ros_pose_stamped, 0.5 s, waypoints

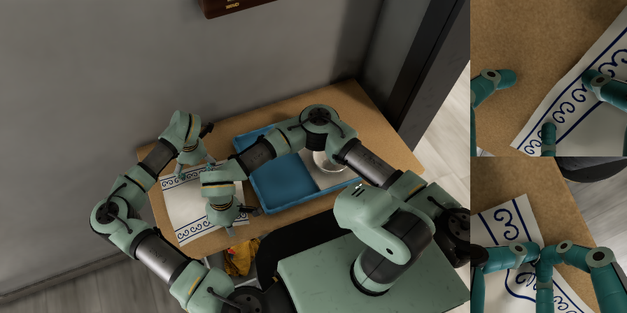R 341 174 11, -3 0 -100, -50 87 1, 4, tips 0 -19 139, 4 -3 136, -5 -2 137. L 568 203 19, 16 0 -99, -50 -86 -8, 77, tips 0 47 147, 40 -23 147, -40 -23 146. Base. Camera -74 246 1006, 53 -15 -84, -34 -94 -5
right_pose: {position: {x: 0.3411, y: 0.1742, z: 0.0109}, orientation: {x: 0.258, y: -0.966, z: -0.002, w: 0.015}}
right_gripper: {position: 0.0040}
right_thumb: {thumb_x: 0.0000, thumb_y: -0.0185, thumb_z: 0.1394}
right_index: {index_x: 0.0043, index_y: -0.0035, index_z: 0.1364}
right_middle: {middle_x: -0.0054, middle_y: -0.0025, middle_z: 0.1372}
left_pose: {position: {x: 0.5676, y: 0.2034, z: 0.0187}, orientation: {x: -0.963, y: 0.259, z: -0.078, w: 0.022}}
left_gripper: {position: 0.0765}
left_thumb: {thumb_x: 0.0000, thumb_y: 0.0468, thumb_z: 0.1466}
left_index: {index_x: 0.0402, index_y: -0.0228, index_z: 0.1469}
left_middle: {middle_x: -0.0396, middle_y: -0.0231, middle_z: 0.1464}
base: {forward: 0.0000, left: 0.0000, turn_left: 0.000}

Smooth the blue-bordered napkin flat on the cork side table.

right_pose: {position: {x: 0.3409, y: 0.1740, z: 0.0108}, orientation: {x: 0.259, y: -0.966, z: -0.005, w: 0.015}}
right_gripper: {position: 0.0062}
right_thumb: {thumb_x: 0.0000, thumb_y: -0.0167, thumb_z: 0.1424}
right_index: {index_x: -0.0071, index_y: -0.0042, index_z: 0.1372}
right_middle: {middle_x: 0.0066, middle_y: -0.0037, middle_z: 0.1369}
left_pose: {position: {x: 0.5675, y: 0.2033, z: 0.0183}, orientation: {x: -0.963, y: 0.259, z: -0.078, w: 0.022}}
left_gripper: {position: 0.0771}
left_thumb: {thumb_x: 0.0000, thumb_y: 0.0466, thumb_z: 0.1459}
left_index: {index_x: 0.0406, index_y: -0.0228, index_z: 0.1469}
left_middle: {middle_x: -0.0402, middle_y: -0.0230, middle_z: 0.1470}
base: {forward: -0.0001, left: 0.0001, turn_left: 0.000}
